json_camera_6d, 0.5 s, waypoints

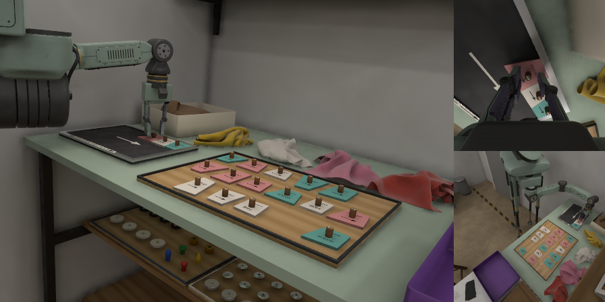R -229 -69 1216, -10 96 27, 91 -2 41, 32. Base. Camera 319, 9 -96 -26
{"arm": {"position": [-0.229, -0.069, 1.216], "rotation": [-0.401, -0.282, 0.872, 0.911, -0.022, 0.412], "gripper": 0.032}, "base": [0.000, 0.000, 0.000]}

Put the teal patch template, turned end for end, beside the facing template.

{"arm": {"position": [-0.180, -0.084, 1.162], "rotation": [-0.401, -0.282, 0.872, 0.911, -0.022, 0.412], "gripper": 0.032}, "base": [0.000, 0.000, 0.000]}
